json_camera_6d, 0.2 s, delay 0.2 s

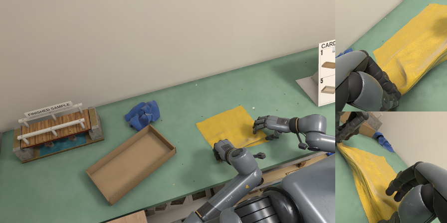R 414 99 1175, -26 47 84, -85 -53 3, 44, tips 17 17 124, 26 77 125, 6 77 125, -15 77 121. L 237 187 1121, 3 56 83, 36 77 -53, 0, tips 15 -40 124, 23 -46 123, 6 -53 125, -13 -48 121. Camera 1027, -7 -63 -77
{"right": {"position": [0.414, 0.099, 1.175], "rotation": [-0.455, 0.710, -0.537, -0.850, -0.525, 0.027], "gripper": 0.044, "thumb": [0.017, 0.017, 0.124], "index": [0.026, 0.077, 0.125], "middle": [0.006, 0.077, 0.125], "ring": [-0.015, 0.077, 0.121]}, "left": {"position": [0.237, 0.187, 1.121], "rotation": [0.934, -0.311, 0.176, 0.357, 0.769, -0.530], "gripper": 0.000, "thumb": [0.015, -0.040, 0.124], "index": [0.023, -0.046, 0.123], "middle": [0.006, -0.053, 0.125], "ring": [-0.013, -0.048, 0.121]}}

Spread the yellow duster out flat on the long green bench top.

{"right": {"position": [0.415, 0.099, 1.176], "rotation": [-0.455, 0.710, -0.537, -0.851, -0.525, 0.026], "gripper": 0.047, "thumb": [0.016, 0.013, 0.124], "index": [0.026, 0.077, 0.125], "middle": [0.006, 0.076, 0.125], "ring": [-0.015, 0.077, 0.121]}, "left": {"position": [0.244, 0.172, 1.096], "rotation": [0.934, -0.313, 0.174, 0.355, 0.747, -0.562], "gripper": 0.000, "thumb": [0.018, -0.058, 0.117], "index": [0.023, -0.039, 0.120], "middle": [0.006, -0.048, 0.122], "ring": [-0.013, -0.048, 0.121]}}
